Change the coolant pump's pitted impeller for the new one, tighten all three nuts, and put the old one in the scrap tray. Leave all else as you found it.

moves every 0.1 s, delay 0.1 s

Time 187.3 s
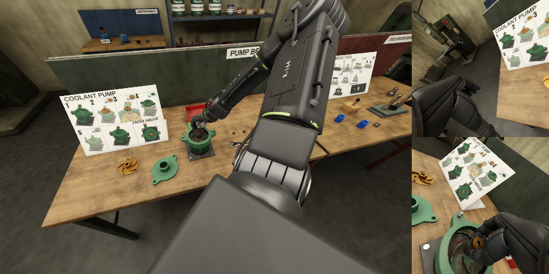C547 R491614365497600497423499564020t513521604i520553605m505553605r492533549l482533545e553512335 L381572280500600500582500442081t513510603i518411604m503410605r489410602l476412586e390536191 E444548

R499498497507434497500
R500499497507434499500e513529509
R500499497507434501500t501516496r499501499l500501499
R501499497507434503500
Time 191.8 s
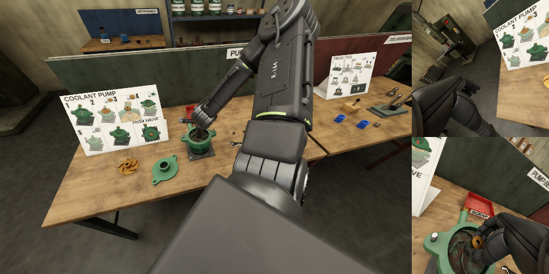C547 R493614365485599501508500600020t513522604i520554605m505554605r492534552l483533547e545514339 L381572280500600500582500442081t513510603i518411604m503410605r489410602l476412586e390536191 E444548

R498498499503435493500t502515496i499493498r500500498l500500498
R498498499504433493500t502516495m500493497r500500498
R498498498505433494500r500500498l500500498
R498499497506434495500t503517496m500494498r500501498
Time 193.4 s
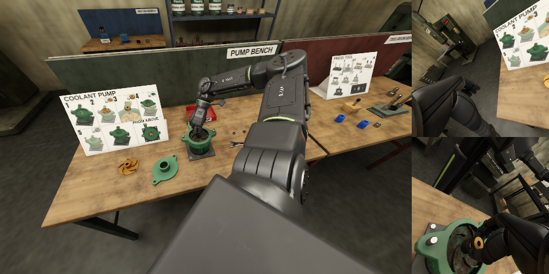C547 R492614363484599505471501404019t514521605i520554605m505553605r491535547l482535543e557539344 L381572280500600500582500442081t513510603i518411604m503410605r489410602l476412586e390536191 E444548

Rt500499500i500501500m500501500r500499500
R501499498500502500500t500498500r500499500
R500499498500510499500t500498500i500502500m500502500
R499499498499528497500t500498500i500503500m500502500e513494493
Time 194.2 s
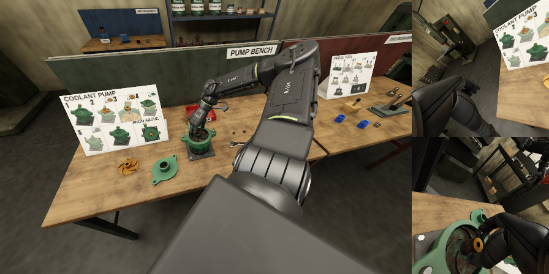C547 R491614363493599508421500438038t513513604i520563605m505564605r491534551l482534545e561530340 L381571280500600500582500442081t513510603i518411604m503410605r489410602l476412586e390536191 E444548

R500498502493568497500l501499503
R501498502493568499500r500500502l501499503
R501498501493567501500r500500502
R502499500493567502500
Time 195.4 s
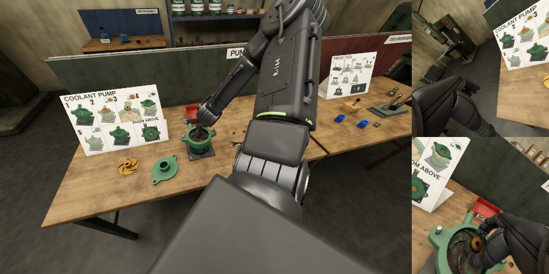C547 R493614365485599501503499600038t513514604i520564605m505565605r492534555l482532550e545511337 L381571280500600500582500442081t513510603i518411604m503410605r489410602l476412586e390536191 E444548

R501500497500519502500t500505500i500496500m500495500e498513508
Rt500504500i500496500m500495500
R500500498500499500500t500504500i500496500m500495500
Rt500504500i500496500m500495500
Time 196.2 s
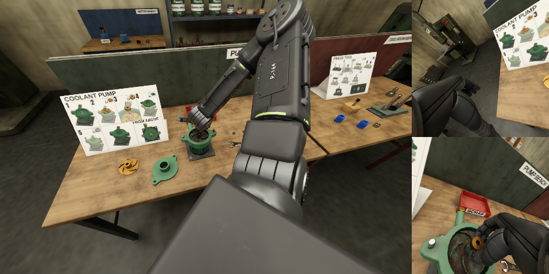C547 R493614365483599505527500596023t513519605i520555605m505554606r492534555l482532550e544515340 L381572280500600500582500442081t513510603i518411604m503410605r489410602l476412586e390536191 E444548

Rt500508498i499498499m500496498r500500499
R500499498500485498500t501513497i499496498m500494498r500500497l500500498
R499499499500463496500t501511498l501500498e509487490
R499499500500445494500m500494498
R499498499501437493500t500511498m500493498r500500498l501501498e513484485
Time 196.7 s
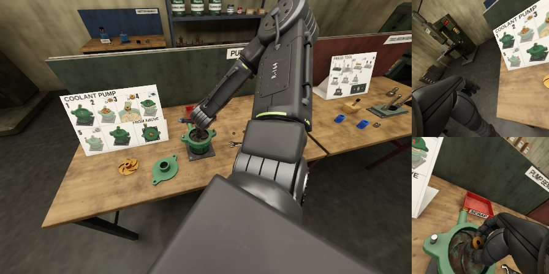C547 R492614365485599502511500599020t513521604i520554605m505554605r492534553l482532548e545514339 L381572280500600500582500442081t513510603i518411604m503410605r489410602l476412586e390536191 E444548

R498498499503434493500t500513497i500495499r500500498
R498498498504434493500t501514496m499492497r500500498l500500498
R499499498505434494500t501515496i499495499r500500498l500500498
R499499497506434495500r500500498
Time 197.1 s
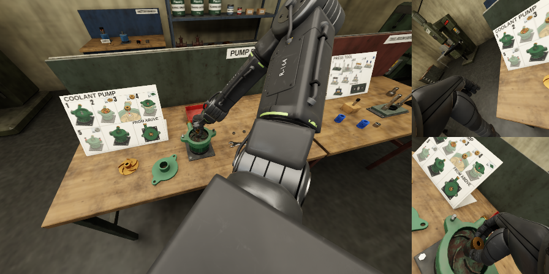C547 R491614365495600496432500574020t513521605i520553604m505553605r492534551l483533546e552510335 L381571280500600500582500442081t513510603i518411604m503410605r489410602l476412586e390536191 E444548

R500499496507434497500m500493497r500500498l500500498
R500498497507434499500r500501498l500501498e521530507
R500499497507434500500
R501499497507434501500
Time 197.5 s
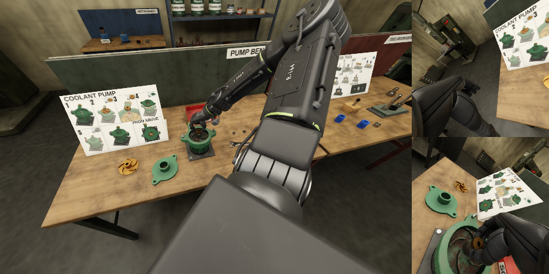C547 R491614364500600503400500505020t513521605i519553605m505553605r492534548l482534544e559519336 L381572280500600500582500442081t513510603i518411604m503410605r489410602l476412586e390536191 E444548

R501499497507433503500
R501499497506434504500
R501499497505434505500t499515496i500496499r500501499l500501499
R503499498505436506500e487539516
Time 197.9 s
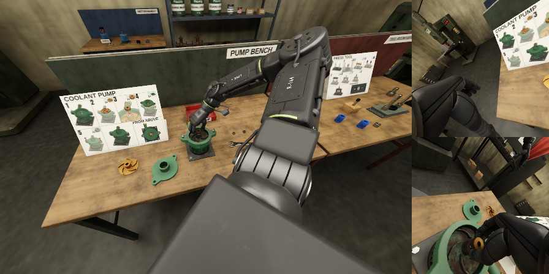C547 R491614363494599508420500440020t514521605i519553605m505552605r492534548l482534543e560529340 L381572280500600500582500442081t513510603i518411604m503410605r489410602l476412586e390536191 E444548

R503499499503450505500
R501499499501470503500m500494498
R500499498500487502500t500506499i500498500m500496499
Rt500499500i500499500m500499500
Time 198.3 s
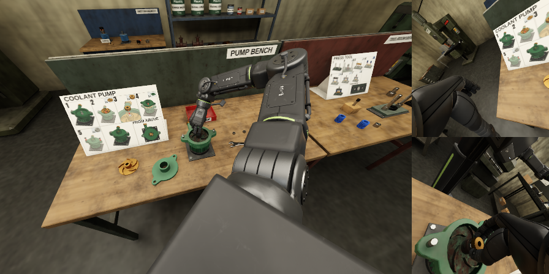C547 R492614363484599506470501405020t513521604i520553605m505553605r492535547l482535542e556538344 L381572280500600500582500442081t513510603i518411604m503410605r489410602l476412586e390536191 E444548

R500499497500501501500t500498500i500501500m500500499
Rt500498500i500501500m500501500
R499499498499516498500t500498500i500502500m500502500e507500497
R499499498498536496500t500497500i500504500m500504500e514487491
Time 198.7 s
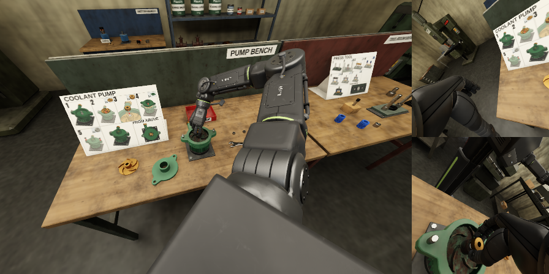C547 R492614363483598505472500404023t514518605i520554605m505554605r492535547l482535542e556539344 L381572280500600500582500442081t513510603i518411604m503410605r489410602l476412586e390536191 E444548

R498498498497554495500t500494500i500508500m500510500r500498502l500499503
R499498498496563495500t499495500i500508500r500499505
R500498499495566496500t499498500r500499504l500498505
R500498501494567497500i500503500r500500503l500499502
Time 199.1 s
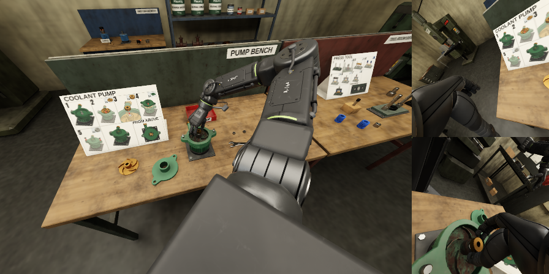C547 R491614363494599508422500437037t513513605i520562605m505563605r492534550l482534545e560528339 L381571280500600500582500442081t513510603i518411604m503410605r489410602l476412586e390536191 E444548

R501499502493567498500r500500502l500500501
R501499502493567500500l501500501
R502499501493567501500r500500502
R502499501493567502500
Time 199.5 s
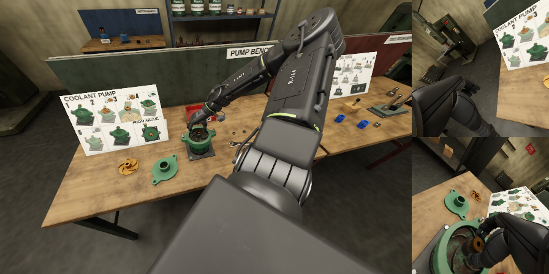C547 R491614364500600503400500501038t513513605i520564605m505564605r492534553l482533547e559518336 L381572280500600500582500442081t513510603i518411604m503410605r489410602l476412586e390536191 E444548

R502499500494567504500r500500502l500500501
R503500499495567505500l500500501
R503500498496567506500l500500501e477493505
R504500497496567506500r500500501l500500502
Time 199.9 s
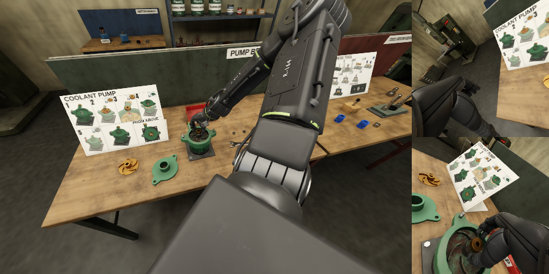C547 R492614365495600496430499572038t513514605i520564605m505564605r492534555l482533548e552510335 L381572280500600500582500442081t513510603i518411604m503410605r489410602l476412586e390536191 E444548

R504500497498567507500e478509513
R503500496499566507500t500501500e480517517
R502500496500552505500t500506500i500496500m501495500e484517515
R501500496500530503500
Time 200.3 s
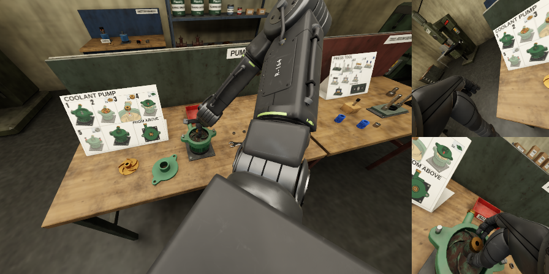C547 R493614365485599501502499600038t513514605i520564605m505564605r492534555l482533550e546512338 L381572280500600500582500442081t513510603i518411604m503410605r489410602l476412586e390536191 E444548

Rt500506500i500496500m500495500
R500499498500502500500t500505500i500496500m500495500
R500499498500499500500t500505500i500496500m500495500
Rt500499500i500496501m500495500
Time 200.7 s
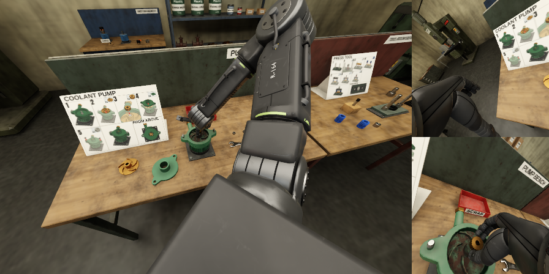C547 R493614365483598505528500596027t513519605i520559605m505558605r492534555l482533550e544515340 L381571280500600500582500442081t513510603i518411604m503410605r489410602l476412586e390535191 E444548

Ri500496500m500495500
Ri500495500m500499500
Ri500494500
Rt500503500i500499500m500498500
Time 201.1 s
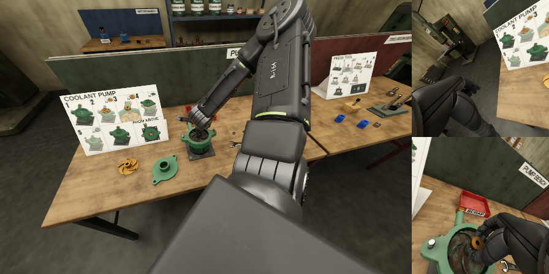C547 R493614365483598505527500596023t513519605i520555605m505554606r492534555l482533550e544515340 L381571280500600500582500442081t513510603i518411604m503410605r489410602l476412586e390535191 E444548

Rt500509499i499497499m500496499r500500499l500500499
Rt501514497i499495498m500493498r500500497l500500498
R500499499500488499500t501514496i499493498m499493497l501500498
R500498500500468497500t501510497i499494498l501500498e509489491
R499497500500451495500r500500498l501500498
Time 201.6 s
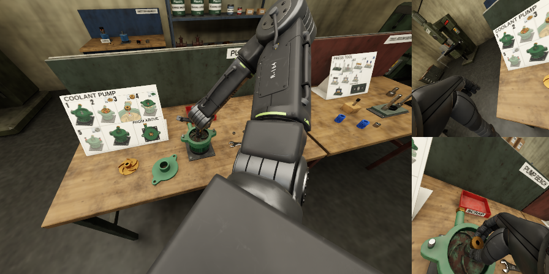C547 R493614365484599503520500598020t513521605i520554606m505553605r492534553l482533548e545513339 L381571280500600500582500442081t513510603i518411604m503410605r489410602l476412586e390535191 E444548

R499497500501443494500t501511497r500500498l500500498e514484486
R499497499502440494500t501513497r500500498l500500498
R499497499503439495500t501515496i499494498m501493497r500500498l500500498
R498497498503439495500t500516496r500500498
